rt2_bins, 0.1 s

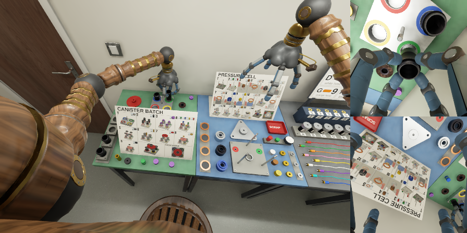R 751 -215 1236, 0 0 -100, 0 100 0, 195, tips 0 -110 179, 109 0 179, 0 109 179, -109 0 179. L 793 293 957, 0 0 -100, 3 100 0, 38, tips 0 29 177, 29 0 177, 0 -28 177, -29 1 177. Base. Camera 109 23 1720, 54 18 -82, 31 -95 0

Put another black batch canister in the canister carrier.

0 128 128 128 128 128 128 0 128 128 128 128 128 128 128 128 128 128 128 128 128 128 120 128 128 128 225 128 128 128 128 128 128 128 128 128 128 128 128 128 128 128
